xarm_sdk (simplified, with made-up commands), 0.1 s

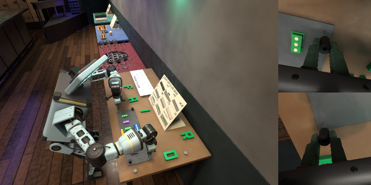R 526 -501 83, 1 -1 -100, -1 100 -1, 19. L 395 -21 83, -1 0 -100, 0 100 0, 19. Base. Camera 336 -1016 1018, 19 76 -62, 96 -26 -2
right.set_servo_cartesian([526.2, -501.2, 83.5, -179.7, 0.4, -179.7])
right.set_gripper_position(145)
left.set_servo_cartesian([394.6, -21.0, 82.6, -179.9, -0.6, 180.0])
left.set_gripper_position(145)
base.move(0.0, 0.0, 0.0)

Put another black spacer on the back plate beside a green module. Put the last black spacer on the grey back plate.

right.set_servo_cartesian([525.6, -501.0, 76.4, -179.8, 0.5, -179.7])
right.set_gripper_position(0)
left.set_servo_cartesian([394.6, -21.1, 75.0, -179.9, -0.5, 180.0])
left.set_gripper_position(11)
base.move(0.1, -0.1, 0.0)
